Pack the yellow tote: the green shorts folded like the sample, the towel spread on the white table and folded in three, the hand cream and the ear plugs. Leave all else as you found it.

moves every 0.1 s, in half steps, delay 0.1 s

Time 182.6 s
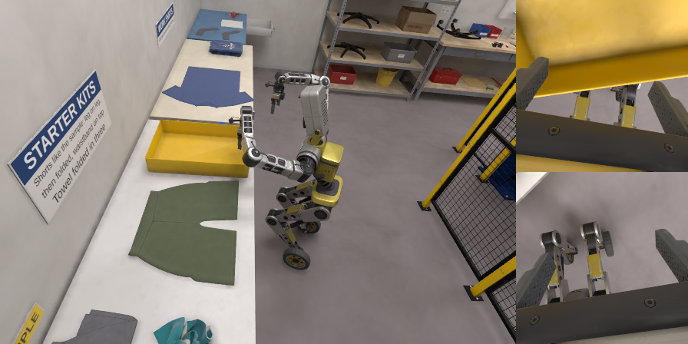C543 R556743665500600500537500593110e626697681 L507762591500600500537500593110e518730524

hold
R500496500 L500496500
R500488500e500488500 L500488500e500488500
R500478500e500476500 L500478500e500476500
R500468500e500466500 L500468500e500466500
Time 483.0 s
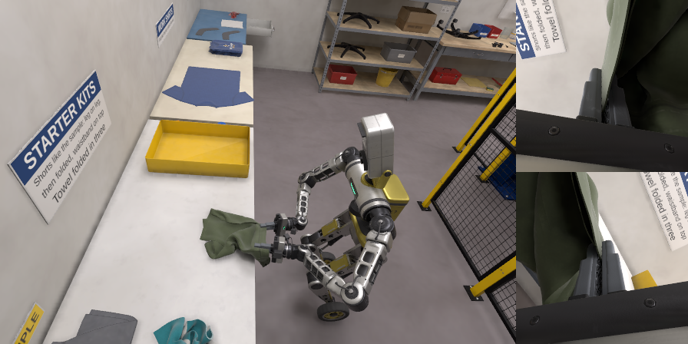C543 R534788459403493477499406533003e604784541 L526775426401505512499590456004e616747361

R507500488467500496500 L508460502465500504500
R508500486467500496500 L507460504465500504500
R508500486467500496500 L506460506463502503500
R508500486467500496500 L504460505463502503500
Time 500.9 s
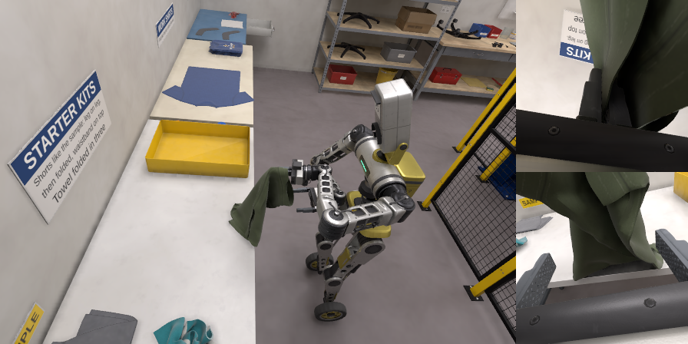C543 R571750473401507490490500599110e615754550 L537703473402515514486500401004e583686394

hold
hold
hold
hold
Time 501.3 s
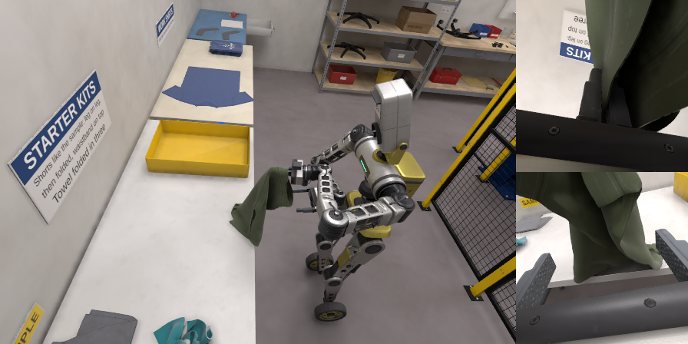C543 R571750473401507490490500599110e615754550 L537703473402515514486500401004e583686394

hold
hold
hold
hold
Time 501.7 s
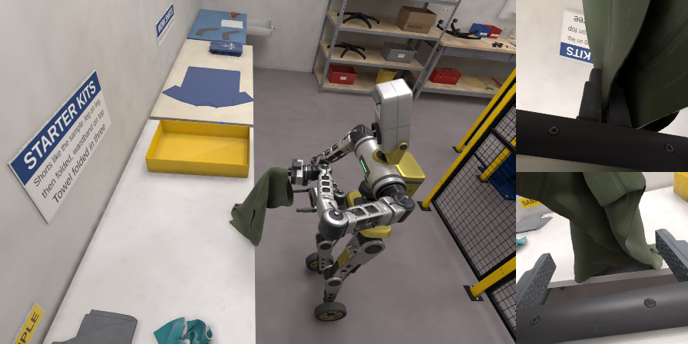C543 R571750473401507490490500599110e615754550 L537703473402515514486500401004e583686394

hold
R496488500 L498484499499502502500
R491474499500498500500 L496466500
R488464500 L492454498
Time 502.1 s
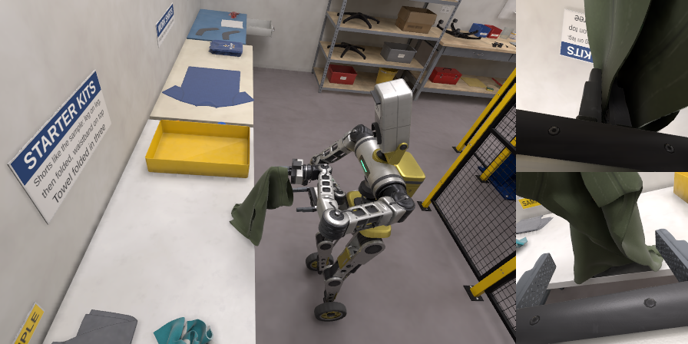C543 R570747473401507489489500599110e614753550 L536700473402515515485500401004e584685393

R487462502500498500500 L489452498501500503500
R486458501500498500500 L485448498
R484454500500496500500e475486499 L482444498
R481452500 L480442497501500503500
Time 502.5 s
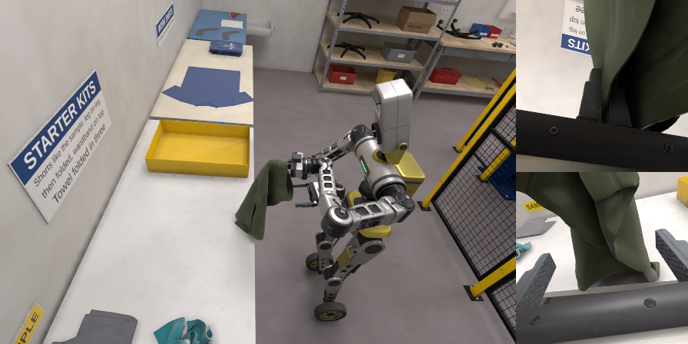C543 R567738473401507487487500599110e610751550 L533689473402514515485500401004e585679392

R478452501502498501500 L479442496
R479450499500498500500 L476442497501500503500
R479448499500496500500 L473442498
R478450501e473480495 L472446497499500502500
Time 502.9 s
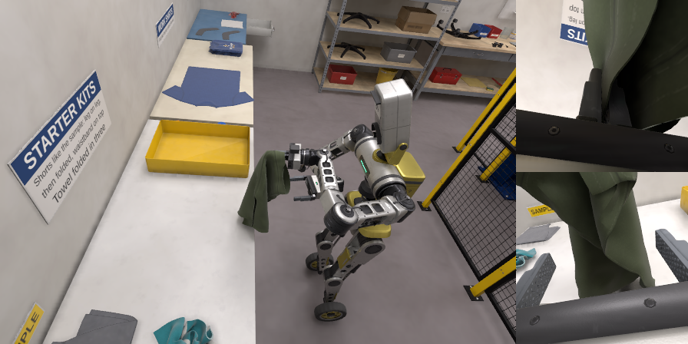C543 R562728473401507485485500599110e606749548 L528677472402512515485500401004e586674392

R478450501e470478491 L469448497
R478454501e474482489 L466452498
R478456501e477484488 L466454498
R479458499e478484489 L466458498
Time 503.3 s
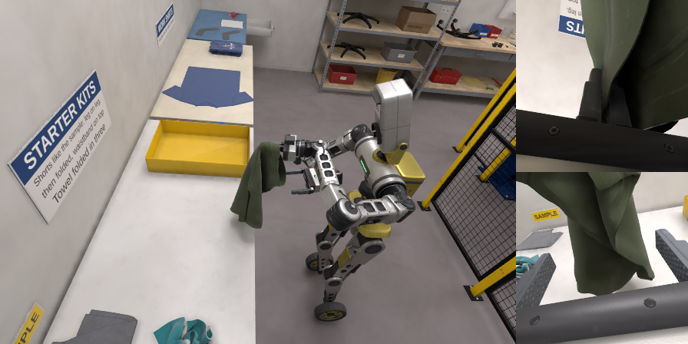C543 R557718473401507485485500599110e600744546 L521667471402512515485500401004e587670393

R481462500e480484490 L464462497
R483468501 L467468496
R486472501 L473472498
R491482499 L486482501
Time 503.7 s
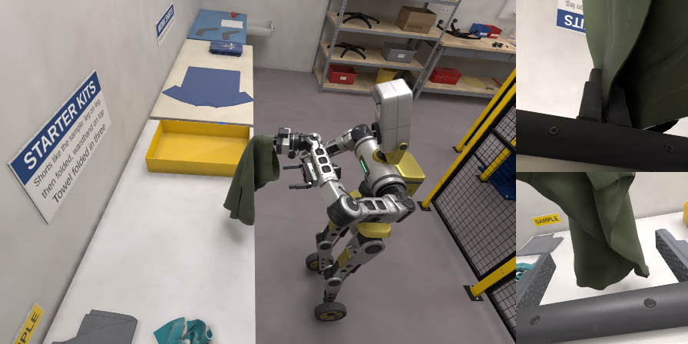C543 R553710473401507485485500599110e596741544 L514660471402512515485500401004e587668394

hold
L500500500
hold
hold
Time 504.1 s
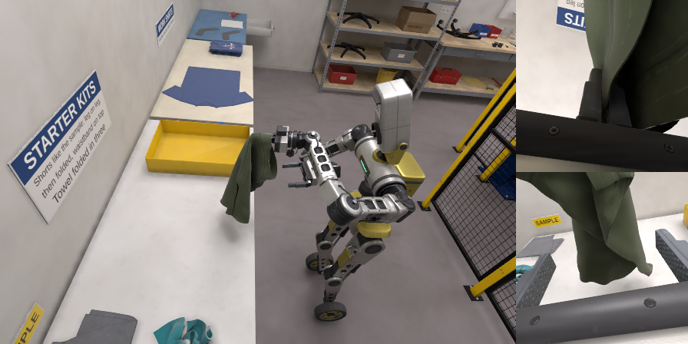C543 R553709473401507485485500599110e596741543 L513659471402512515485500401004e587667395

hold
hold
hold
hold
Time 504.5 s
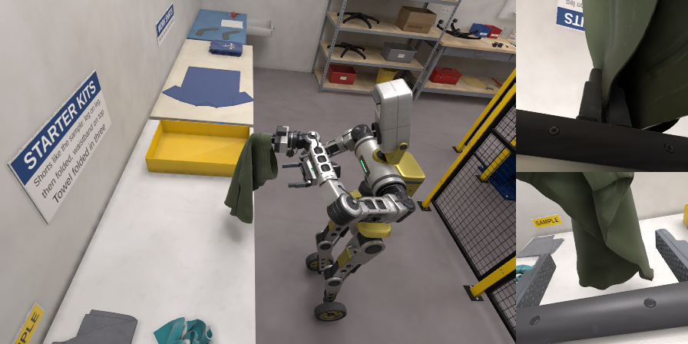C543 R553710473401507485485500599110e596741543 L513660471402512515485500401004e587667395

hold
hold
hold
hold
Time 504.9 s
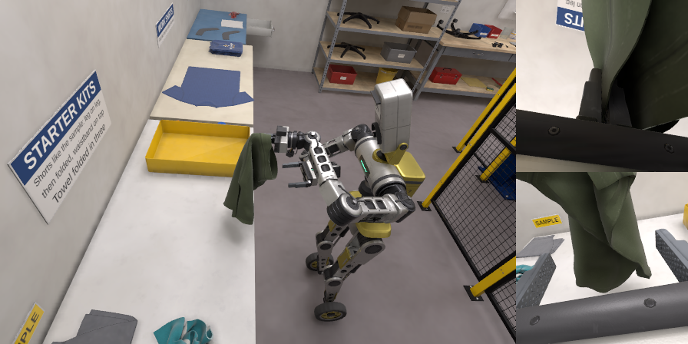C543 R553710473401507485485500599110e596741543 L513660471402512515485500401004e587667395

hold
hold
hold
hold
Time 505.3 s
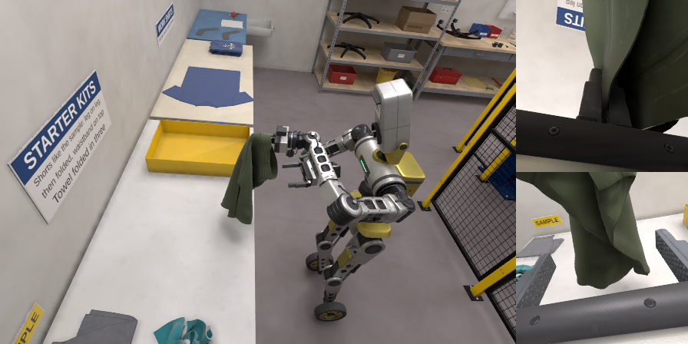C543 R553710473401507485485500599110e596741543 L513660471402512515485500401004e587667395

hold
hold
hold
hold
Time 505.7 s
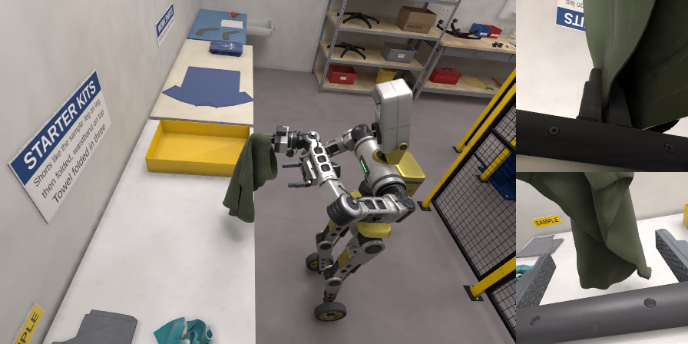C543 R553710473401507485485500599110e596741543 L513660471402512515485500401004e587667395

hold
hold
hold
hold
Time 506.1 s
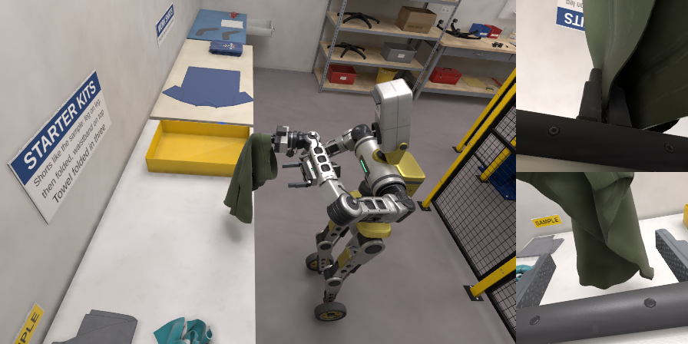C543 R553710473401507485485500599110e596741543 L513660471402512515485500401004e587667395

hold
hold
hold
hold
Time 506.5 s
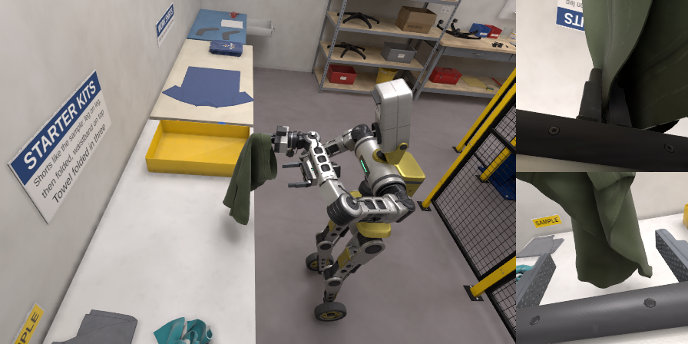C543 R553710473401507485485500599110e596741543 L513660471402512515485500401004e587667395

hold
hold
hold
hold
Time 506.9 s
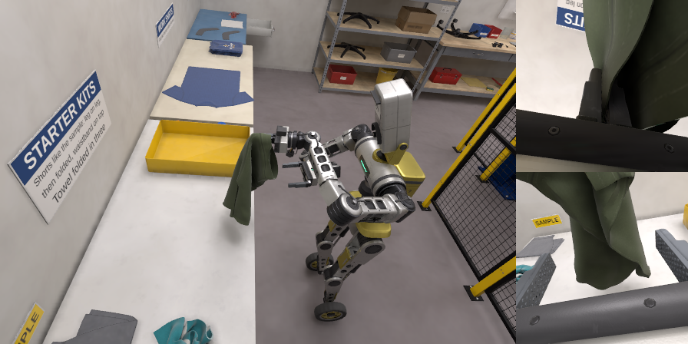C543 R553710473401507485485500599110e596741543 L513660471402512515485500401004e587667395

hold
hold
hold
hold
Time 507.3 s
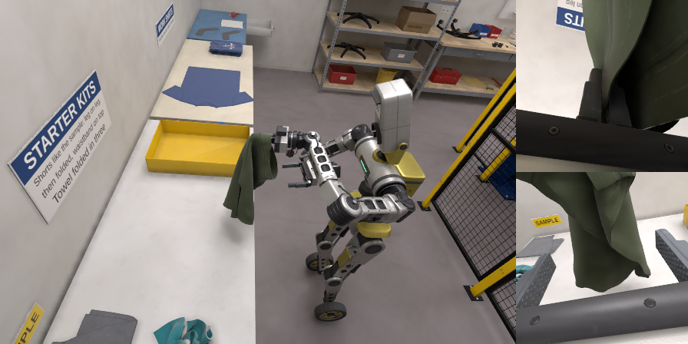C543 R553710473401507485485500599110e596741543 L513660471402512515485500401004e587667395

hold
hold
hold
hold
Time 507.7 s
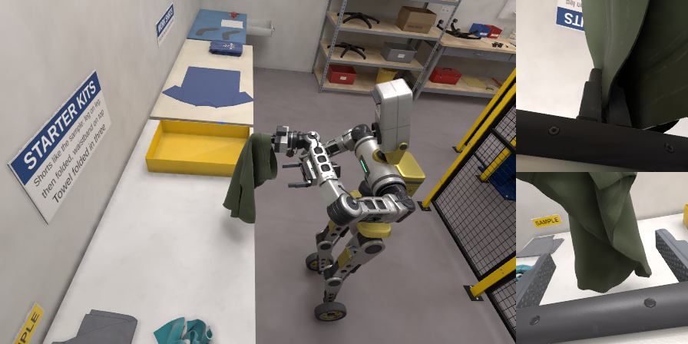C543 R553710473401507485485500599110e596741543 L513660471402512515485500401004e587667395

hold
hold
hold
hold
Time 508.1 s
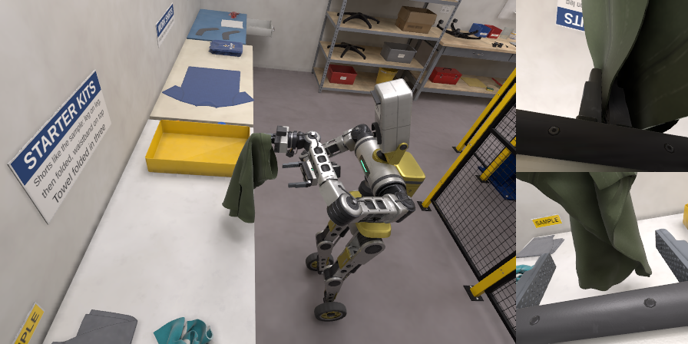C543 R553710473401507485485500599110e596741543 L513660471402512515485500401004e587667395

hold
hold
hold
hold
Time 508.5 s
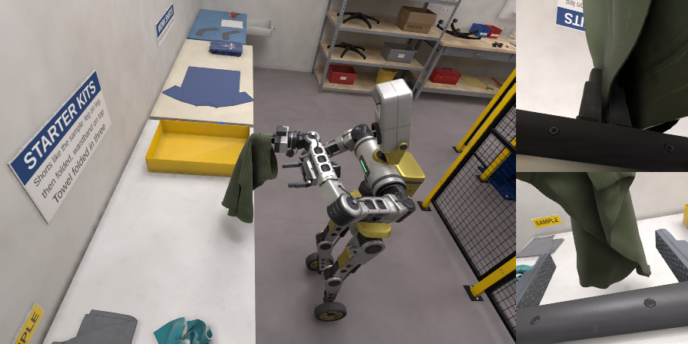C543 R553710473401507485485500599110e596741543 L513660471402512515485500401004e587667395

hold
hold
hold
hold
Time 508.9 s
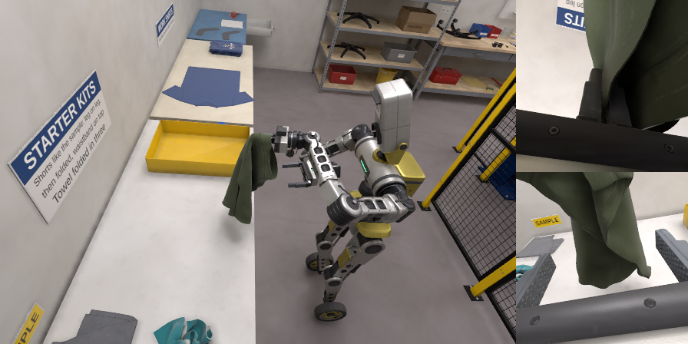C543 R553710473401507485485500599110e596741543 L513660471402512515485500401004e587667395

hold
hold
hold
hold
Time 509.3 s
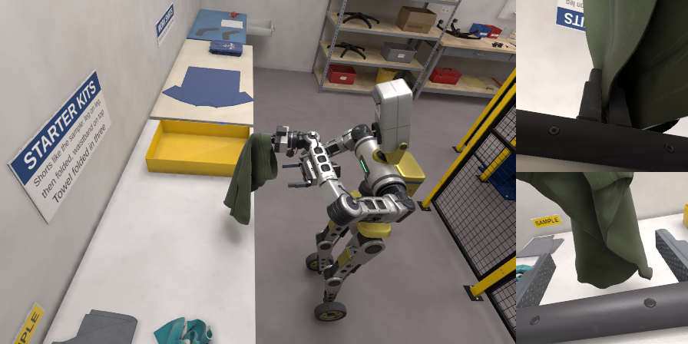C543 R553710473401507485485500599110e596741543 L513660471402512515485500401004e587667395

hold
hold
hold
hold
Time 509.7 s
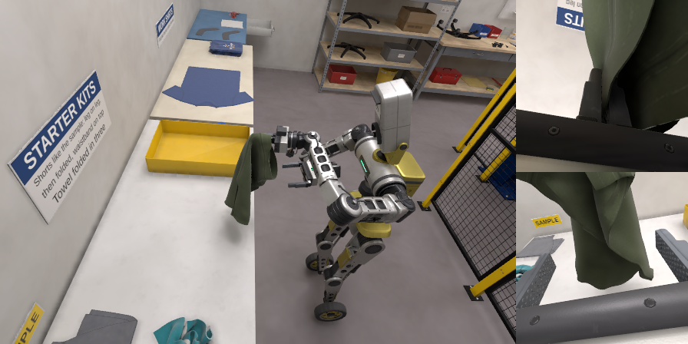C543 R553710473401507485485500599110e596741543 L513660471402512515485500401004e587667395

hold
hold
hold
hold
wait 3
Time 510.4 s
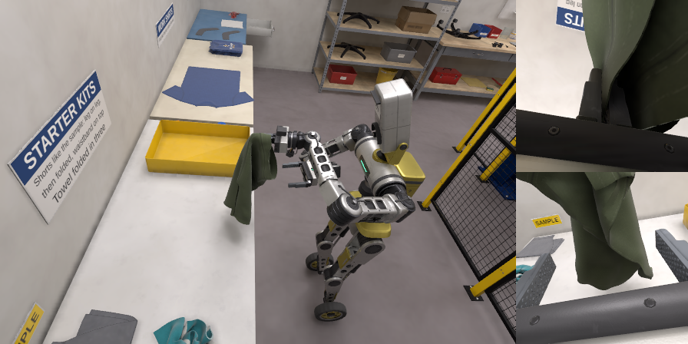C543 R553710473401507485485500599110e596741543 L513660471402512515485500401004e587667395

hold
hold
hold
hold
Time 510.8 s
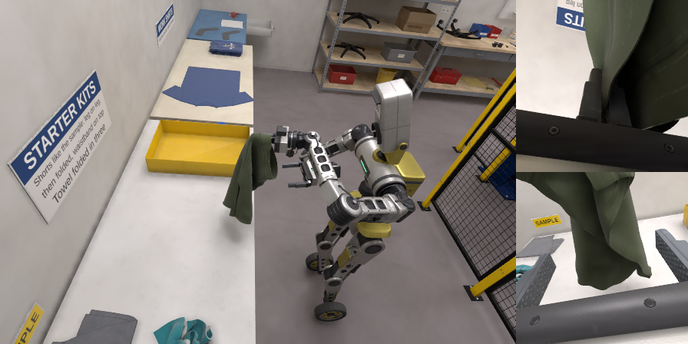C543 R553710473401507485485500599110e596741543 L513660471402512515485500401004e587667395

hold
hold
hold
hold
